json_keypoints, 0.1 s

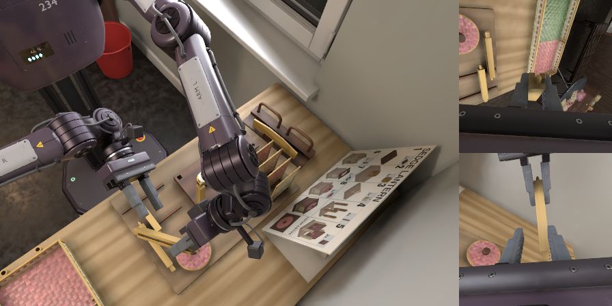R 546 -33 266, 96 -9 -27, 10 -78 62, 34. L 653 -32 269, -17 -67 -73, 8 -74 66, 17. Base. Camera 786 -75 943, -31 34 -89, 64 76 7
{"right": {"points": [430.9, -22.1, 298.1, 543.4, -11.8, 249.6, 548.7, -54.0, 282.9]}, "left": {"points": [673.2, 48.0, 356.7, 654.9, -45.7, 281.7, 651.9, -17.9, 256.9]}, "base": [0.0, 0.0, 0.000]}

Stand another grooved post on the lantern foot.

{"right": {"points": [409.8, -19.5, 283.1, 518.7, -14.1, 228.5, 523.3, -50.5, 251.0]}, "left": {"points": [673.1, 48.1, 356.9, 654.0, -39.3, 276.3, 652.4, -24.1, 262.8]}}
